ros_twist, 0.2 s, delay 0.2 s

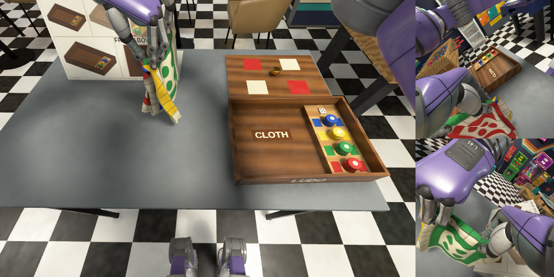R 590 112 225, 0 0 -100, 3 100 0, 0, tips 14 34 125, 23 48 125, 8 50 125, -10 43 55. L 470 115 225, 0 0 -100, 3 100 0, 1, tips 14 -36 126, 21 -52 126, 4 -52 126, -13 -48 122. Base. Head 0 60. Camera 177 1 428, 50 0 -87, 0 -100 0

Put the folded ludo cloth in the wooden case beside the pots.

right_twist: {linear: {x: -0.172, y: -0.148, z: -0.016}, angular: {x: 0.00, y: -0.02, z: 0.07}}
right_gripper: {position: 0.000}
right_thumb: {thumb_x: 0.000, thumb_y: 0.000, thumb_z: 0.000}
right_index: {index_x: 0.000, index_y: 0.000, index_z: 0.000}
right_middle: {middle_x: 0.000, middle_y: 0.000, middle_z: 0.000}
right_ring: {ring_x: 0.000, ring_y: 0.000, ring_z: 0.000}
left_twist: {linear: {x: -0.171, y: -0.154, z: -0.016}, angular: {x: 0.01, y: -0.01, z: 0.07}}
left_gripper: {position: 0.000}
left_thumb: {thumb_x: 0.000, thumb_y: 0.000, thumb_z: 0.000}
left_index: {index_x: 0.000, index_y: 0.000, index_z: 0.000}
left_middle: {middle_x: 0.000, middle_y: 0.000, middle_z: 0.000}
left_ring: {ring_x: 0.000, ring_y: 0.000, ring_z: 0.000}
cmd_vel: {linear: {x: 0.001, y: -0.002}, angular: {z: 0.00}}
head: {pan: 0.00, tilt: 0.00}
